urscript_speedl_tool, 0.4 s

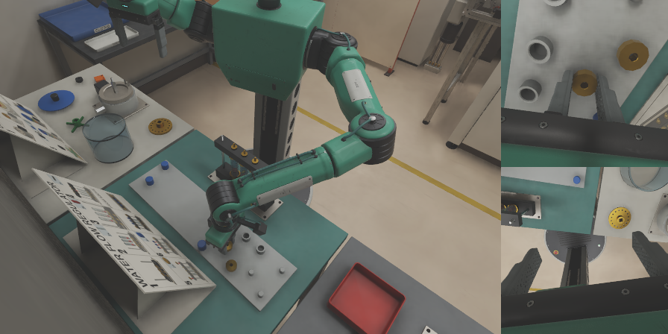R -262 415 762, 0 100 0, -91 0 42, 110. L -48 803 419, 0 100 0, -52 0 -86, 27. Camera 826, 2 75 66, 100 -2 0

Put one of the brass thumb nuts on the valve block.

speedl(in_tool([0.000, 0.000, 0.000, 0.00, 0.00, 0.00]), a=5) # right
rq_move(0) # right
speedl(in_tool([-0.007, -0.011, -0.076, 0.00, 0.00, 0.00]), a=5) # left
rq_move(255) # left
